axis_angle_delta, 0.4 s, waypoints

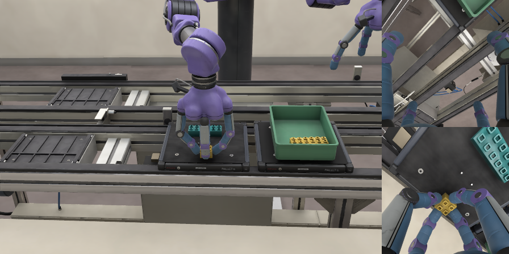R 746 -429 60, 0 1 -100, 39 92 1, 27, tips 0 -23 178, 24 0 178, 0 23 178, -23 0 177. L 733 87 210, 0 0 -100, -37 -93 0, 195, tips 0 110 179, 110 0 179, 0 -110 179, -110 0 179. Camera 1652 -776 652, -83 28 -48, 34 94 -3

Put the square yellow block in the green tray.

right position: 0.0 0.0 3.0; rotation: -0.04 -0.10 -0.99 0.8; gripper: 1.2; thumb: 0.0 0.7 -0.4; index: -1.0 0.0 -0.5; middle: 0.0 -1.2 -0.6; ring: 0.9 0.0 -0.4
left position: 0.0 0.0 0.0
